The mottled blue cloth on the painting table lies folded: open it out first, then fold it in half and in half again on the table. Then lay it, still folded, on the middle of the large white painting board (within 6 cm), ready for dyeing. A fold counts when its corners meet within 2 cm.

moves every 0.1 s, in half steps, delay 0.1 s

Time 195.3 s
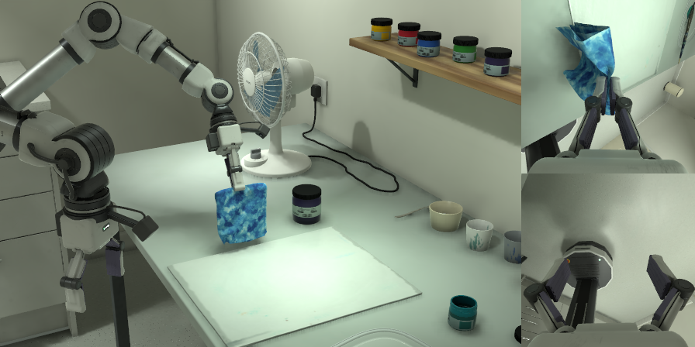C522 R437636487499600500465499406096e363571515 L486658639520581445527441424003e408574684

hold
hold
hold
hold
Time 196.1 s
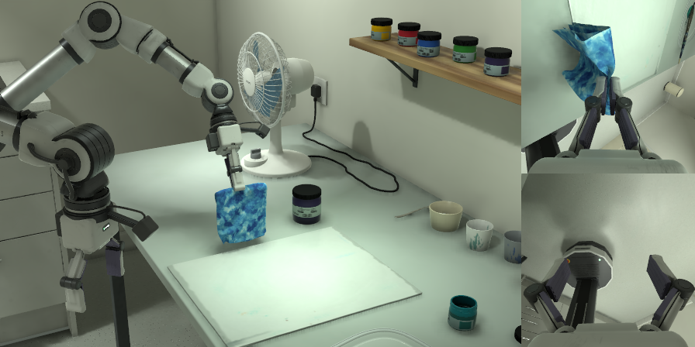C522 R437636487499600500465499406096e363571515 L486658639520581445527441424003e408574684

hold
hold
hold
hold
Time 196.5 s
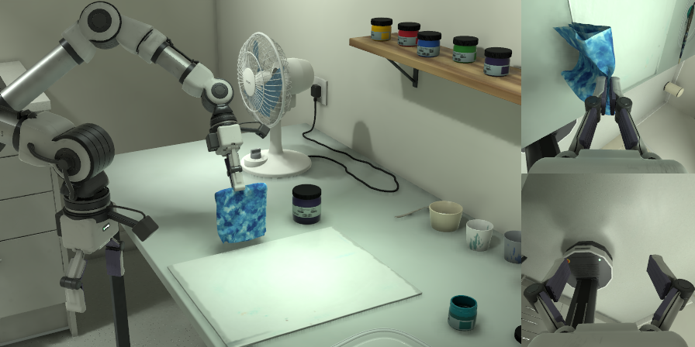C522 R437636487499600500465499406096e363571515 L486658639520581445527441424003e408574684

hold
L496500497485500495500
L496506497471500491500
L498510500468500488500
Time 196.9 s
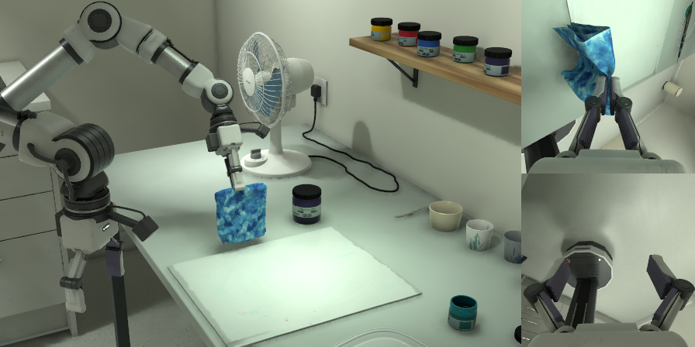C522 R437636487499600500465499406096e363571515 L486658638521578442526438426003e408575686

L498508500466500488500
L496506499466500488500
L496508499466500488500
L498506500466500488500
